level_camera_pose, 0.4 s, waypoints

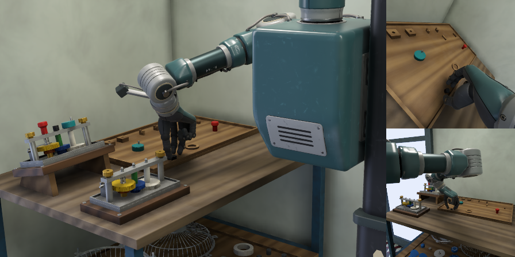R -64 486 1520, 0 100 0, 38 0 92, 27, tips 15 25 124, 23 67 126, 6 68 125, -10 41 66, -21 39 60. Camera 518, -1 27 96, 100 3 0
R484622630500600500538500592027t500500500i500500500m500500500r500500500l500500500

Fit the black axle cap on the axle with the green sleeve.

R484623630500600500538500592019t500503500i500497499m500498500
